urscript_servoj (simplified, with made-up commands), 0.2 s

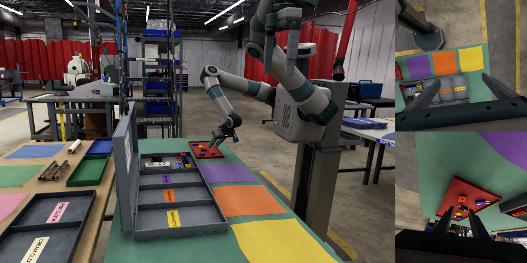R joints 110 7 -132 129 -94 91 6, 463 -180 68, 24 -66 -71, 94 34 0, 46. L joints 130 -5 74 73 54 115 98, 468 564 531, 0 0 -100, 0 100 0, 128. Torso joints 659. Base. Camera 862 1320 537, -19 -95 -24, -98 19 2
right: servoj([1.9197, 0.1281, -2.3004, 2.2557, -1.6420, 1.5872, 0.1093])
right: rq_move(163)
left: servoj([2.2738, -0.0884, 1.2989, 1.2713, 0.9352, 1.9999, 1.7073])
left: rq_move(0)
set_torso([0.659])
set_base([0.000, 0.000, 0.0000])

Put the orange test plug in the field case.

right: servoj([1.8992, 0.1256, -2.3117, 2.2433, -1.6558, 1.5828, 0.1141])
right: rq_move(169)
left: servoj([2.2737, -0.0883, 1.2989, 1.2702, 0.9354, 2.0002, 1.7081])
set_base([0.000, 0.000, 0.0005])
